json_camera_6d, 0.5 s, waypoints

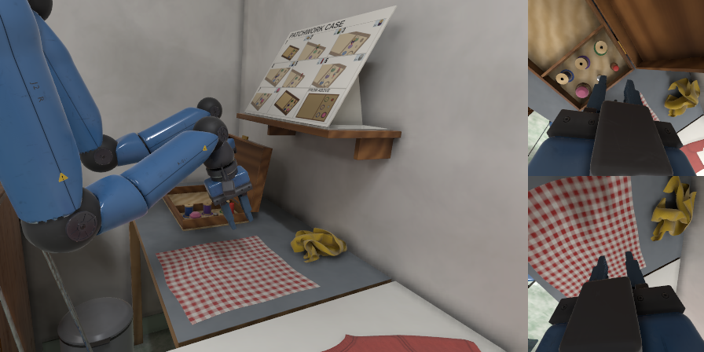R -58 104 780, 25 86 44, 88 -39 27, 34. L -125 -1 1058, 16 88 46, 94 0 -34, 34. Base. Camera 420, 6 -97 -24
{"right": {"position": [-0.058, 0.104, 0.780], "rotation": [-0.400, -0.317, 0.860, 0.882, -0.389, 0.267], "gripper": 0.034}, "left": {"position": [-0.125, -0.001, 1.058], "rotation": [0.298, -0.484, 0.823, 0.940, 0.001, -0.340], "gripper": 0.034}, "base": [0.000, 0.000, 0.000]}

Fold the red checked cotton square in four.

{"right": {"position": [0.062, 0.169, 0.739], "rotation": [-0.484, -0.253, 0.838, 0.871, -0.233, 0.433], "gripper": 0.034}, "left": {"position": [-0.100, 0.061, 1.021], "rotation": [-0.079, -0.377, 0.923, 0.996, -0.062, 0.060], "gripper": 0.034}, "base": [0.000, 0.000, 0.000]}
